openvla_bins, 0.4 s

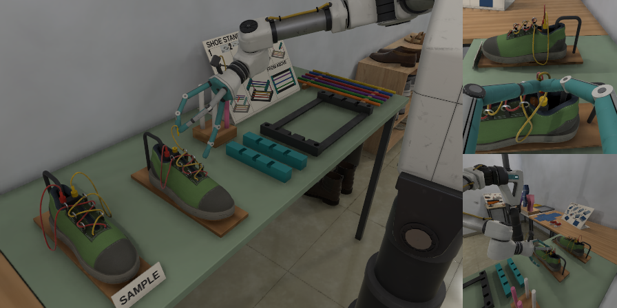R -124 -63 916, -64 71 -30, -46 -4 89, 83, tips 0 -4 199, 4 3 198, -116 67 179. Camera 1419, 1 -84 -54

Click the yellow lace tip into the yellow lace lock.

128 129 128 127 129 129 118 128 128 128 128 128 128 128 128 128
